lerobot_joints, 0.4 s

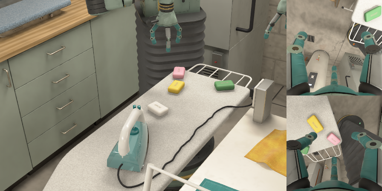R joints 100 29 -83 124 -116 117 63, 375 -90 1057, 0 0 -100, -99 11 0, 99, tips 0 -58 147, 50 29 147, -50 29 147. L joints 112 49 -99 78 -122 126 -105, 543 365 1121, 0 0 -100, 0 -100 0, 142, tips 0 82 147, 71 -41 147, -71 -41 147. Torso joints 380. Camera 1985 -434 1799, -85 12 -52, 17 99 -4
{"right_j1.pos": 100.0, "right_j2.pos": 29.0, "right_j3.pos": -83.3, "right_j4.pos": 123.7, "right_j5.pos": -115.5, "right_j6.pos": 116.6, "right_j7.pos": 62.9, "right_grip.pos": 70, "right_thumb_x.pos": 0.0, "right_thumb_y.pos": -57.7, "right_thumb_z.pos": 146.6, "right_index_x.pos": 50.1, "right_index_y.pos": 28.7, "right_index_z.pos": 146.9, "right_middle_x.pos": -50.1, "right_middle_y.pos": 28.6, "right_middle_z.pos": 146.9, "left_j1.pos": 112.3, "left_j2.pos": 48.6, "left_j3.pos": -98.6, "left_j4.pos": 77.8, "left_j5.pos": -121.9, "left_j6.pos": 125.9, "left_j7.pos": -105.1, "left_grip.pos": 100, "left_thumb_x.pos": 0.0, "left_thumb_y.pos": 82.0, "left_thumb_z.pos": 146.6, "left_index_x.pos": 71.1, "left_index_y.pos": -41.1, "left_index_z.pos": 146.5, "left_middle_x.pos": -71.1, "left_middle_y.pos": -41.1, "left_middle_z.pos": 146.5, "t1.pos": 380.0}

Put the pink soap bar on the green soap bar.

{"right_j1.pos": 98.3, "right_j2.pos": 26.3, "right_j3.pos": -86.8, "right_j4.pos": 125.7, "right_j5.pos": -116.5, "right_j6.pos": 111.5, "right_j7.pos": 48.2, "right_grip.pos": 70, "right_thumb_x.pos": 0.0, "right_thumb_y.pos": -58.4, "right_thumb_z.pos": 147.0, "right_index_x.pos": 49.8, "right_index_y.pos": 29.1, "right_index_z.pos": 146.9, "right_middle_x.pos": -49.8, "right_middle_y.pos": 29.1, "right_middle_z.pos": 146.8, "left_j1.pos": 112.3, "left_j2.pos": 48.6, "left_j3.pos": -98.6, "left_j4.pos": 77.8, "left_j5.pos": -121.9, "left_j6.pos": 125.9, "left_j7.pos": -105.1, "left_grip.pos": 100, "left_thumb_x.pos": 0.0, "left_thumb_y.pos": 82.0, "left_thumb_z.pos": 146.6, "left_index_x.pos": 71.1, "left_index_y.pos": -41.1, "left_index_z.pos": 146.5, "left_middle_x.pos": -71.1, "left_middle_y.pos": -41.1, "left_middle_z.pos": 146.5, "t1.pos": 380.0}
